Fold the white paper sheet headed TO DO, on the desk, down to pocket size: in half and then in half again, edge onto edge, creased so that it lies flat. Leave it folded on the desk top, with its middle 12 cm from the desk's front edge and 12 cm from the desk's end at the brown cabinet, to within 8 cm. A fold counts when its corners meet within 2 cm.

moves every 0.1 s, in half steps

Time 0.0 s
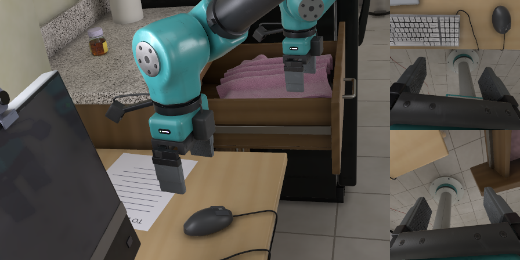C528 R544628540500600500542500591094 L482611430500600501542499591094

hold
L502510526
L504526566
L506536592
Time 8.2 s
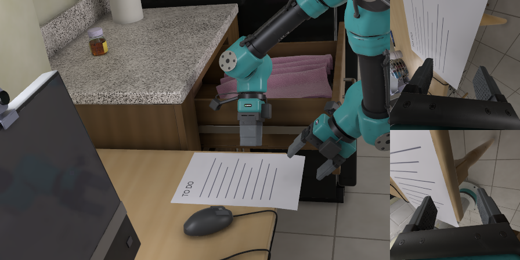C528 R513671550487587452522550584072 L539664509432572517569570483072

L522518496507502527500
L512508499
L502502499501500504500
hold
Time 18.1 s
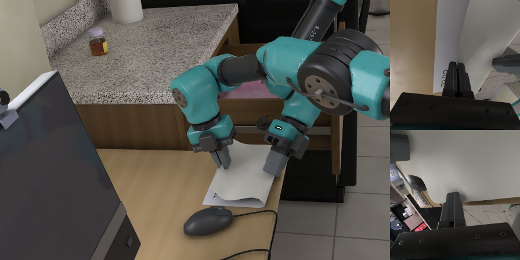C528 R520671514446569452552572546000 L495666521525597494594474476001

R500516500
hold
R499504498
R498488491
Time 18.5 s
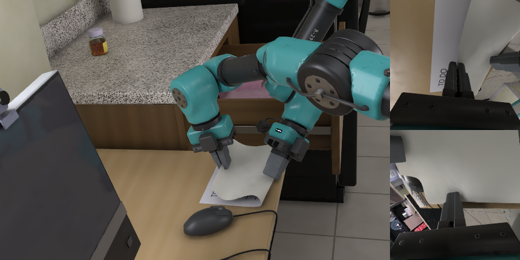C528 R520672514446569452551572546000 L495666521525597494594474476001

R497470482
R490466463
R486478451
R488504457
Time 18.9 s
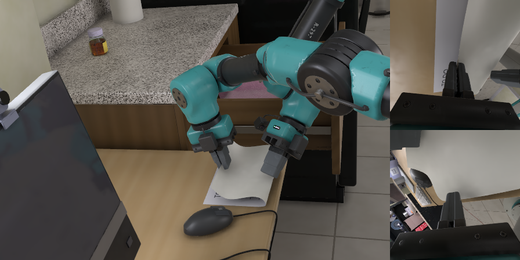C528 R518666507446569452552572546000 L495666521525597494594474476001

R494528475
R497534490
R499526498
R500516500
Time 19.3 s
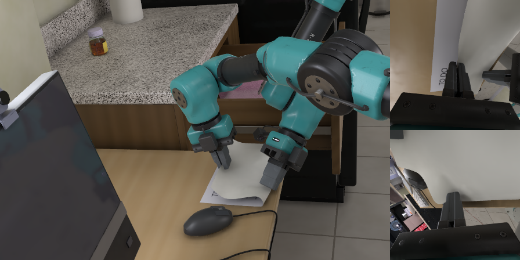C528 R517672503446569452551572546000 L495666521525597494594474476001

R502504499
R498488491
R496470481
R490466463
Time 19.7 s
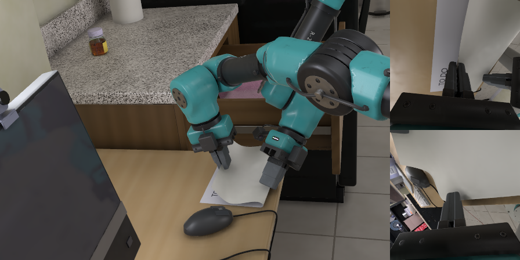C528 R517669501446569452551572546000 L495666521525597494594474476001

R489478451
R489504458
R494528475
R497534490
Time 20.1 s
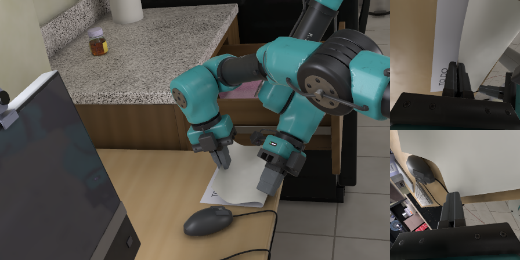C528 R515669493446569452552572546000 L495666521525597494594474476001

R500526497
R500514500
hold
hold
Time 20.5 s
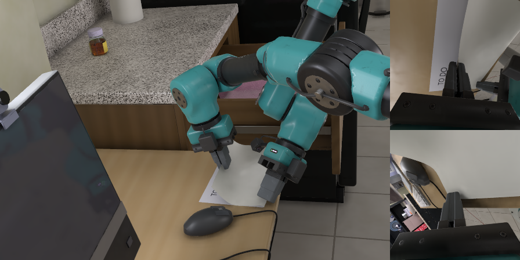C528 R515672492446569452551572546000 L495666521525597494594474476001

hold
R503488510
R507470527
R512466551
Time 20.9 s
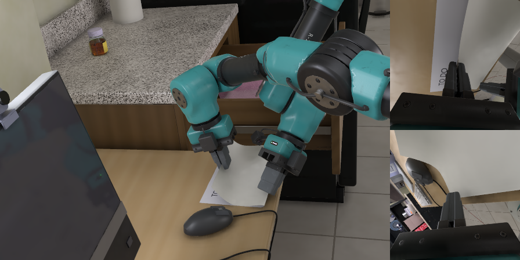C528 R516668496446569452551572546000 L495666521525597494594474476001

R517476570
R521486582
R521496582
R521500582
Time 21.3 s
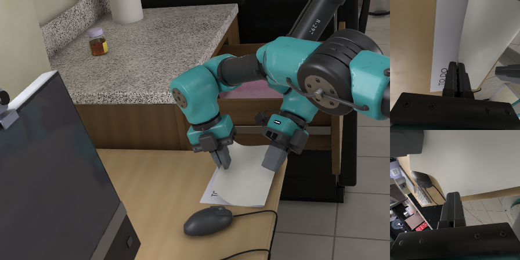C528 R520666514446569452551572546000 L495666521525597494594474476001

R519502576
R516518558
R511534534 L500500500500500500534
R503536515
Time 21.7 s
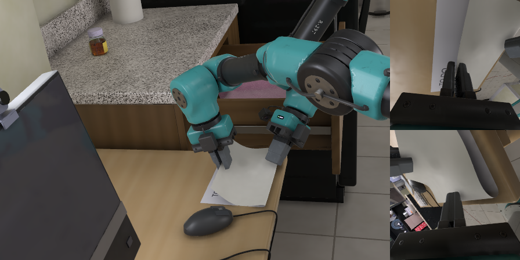C528 R523670525446569452551572546000 L495666521525597494594474476010

R501526504
R500514500 L498498501
L494494502500500503500
L485488503502500513500
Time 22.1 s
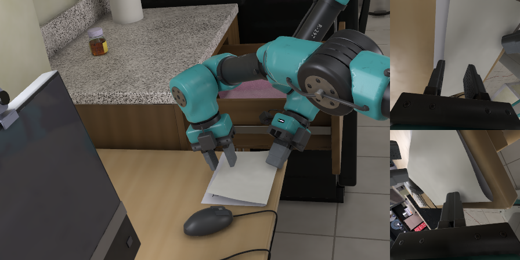C528 R523672525446569452551572546000 L494665521523597494594476476035

R500504500 L478482507507500527500
R500488507 L473478507509500533500
R504470519 L478478504508498531540
R510466537 L496482495503486515540
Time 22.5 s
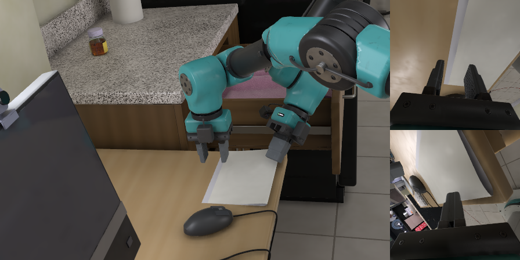C528 R524668528446569452551572546000 L489661522502600499597498478042

R514478552 L514486485500472497540
R509506543 L519492479500464490540
R507528527 L519488476500462490538
R503534510 L522492479499464488500
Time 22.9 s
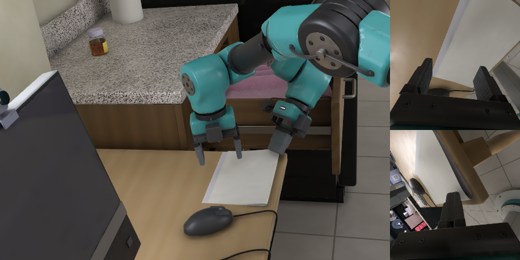C528 R526670536446569452552572546000 L493658517508600501600492504077

R501526504 L523492481500464490500
R500514500 L523498483500464493500
R502504499 L523500488498462497500
R501488502 L526506491496462501500
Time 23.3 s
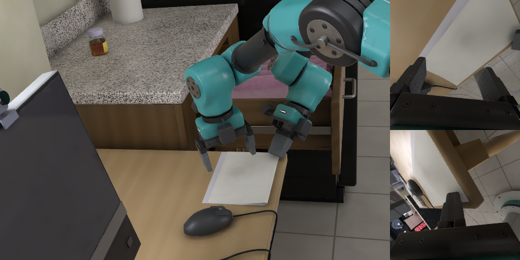C528 R526672536446569452551572546000 L499658514512599503594488532094

R501470504500500497540 L527506493497464502500
R499456508503496498540 L527508493498462504500
R495458514505490496540 L525508494496462505500
R490468517506484495540 L525510494495464504500
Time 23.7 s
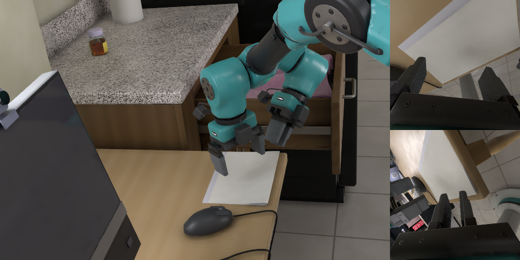C528 R526664539450571451551570551023 L504660513508600503582491557094

R486478518511478494540 L525510494497464502500
R481488519512472493540 L527508493498462504500
R481494521513472491540 L527506493496462505500
R479496523514470492540 L527508493495462504500
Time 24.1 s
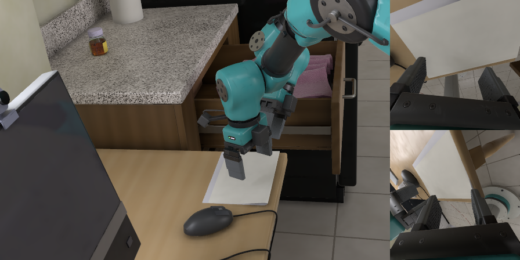C528 R522661543464579449542562566059 L510662511505600503562495578094

R479494523514470492540 L525508494497462502500
R479496523514470492500 L524510492498462504500
R479496523514470492500 L526510491496464505500
R481496521516470491500 L525512494497466502500
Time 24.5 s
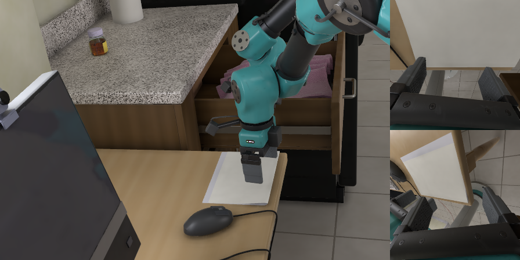C528 R517660548481585452529552581094 L516664510501600501538499592094

R482494523514474492500 L521518495497470502500
R489498513508484494500 L514528495497480502500
L509536498498488501500
L504534499
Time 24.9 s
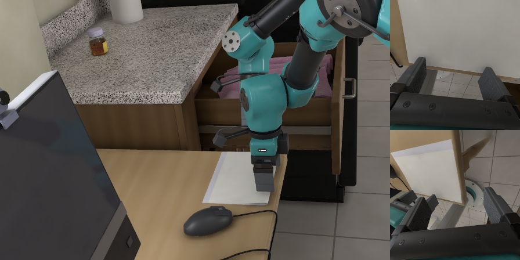C528 R516659551489588455522547586094 L519670509500600500525500597094

R500500500 L502524499
L500518500
L500514500
L500508500
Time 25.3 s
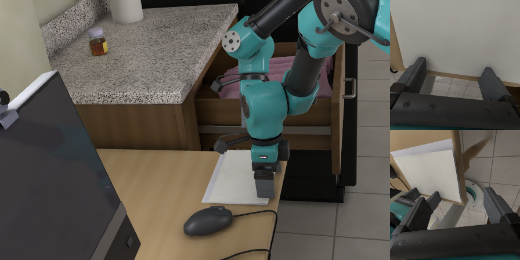C528 R516659551489588455522547586094 L518674509500600500525500597094

hold
hold
hold
L497506492498516501500
L492504486498532501500
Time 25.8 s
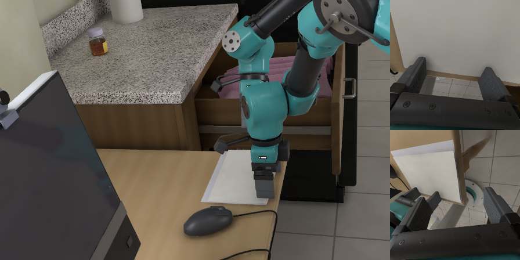C528 R516659551489588455522547586094 L518674509500600501529499596094

L491504484499538498500
L489504486499540498500
L489504488497540500500
L487504489497540500500
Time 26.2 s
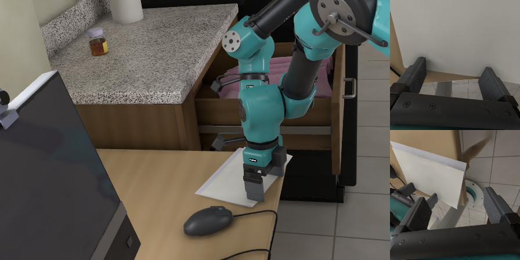C528 R516659551489588455522547586094 L516674506500600500555500583094

L486504491500538500500
L486506491500538500500
L485504493497540500500
L484504492499540498500
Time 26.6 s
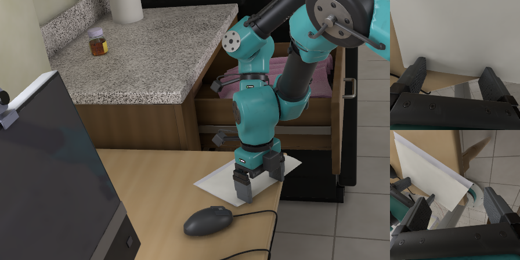C528 R516659551489588455522547586094 L513674504500600500577500564094

L481504491500540500500
L480504493500540500500
L481504494499538498500
L481504494500538500500
